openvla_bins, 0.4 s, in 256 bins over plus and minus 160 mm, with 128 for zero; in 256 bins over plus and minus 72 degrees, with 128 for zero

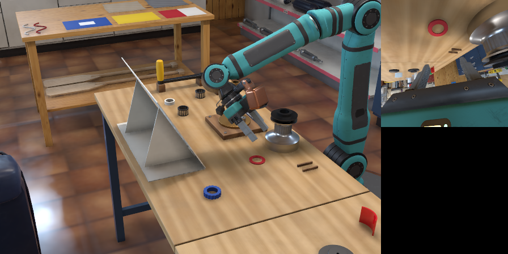R 219 16 1506, 63 78 -4, 54 -40 74, 72. Camera 1648, -2 -88 -47

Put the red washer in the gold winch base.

128 173 152 128 128 128 168
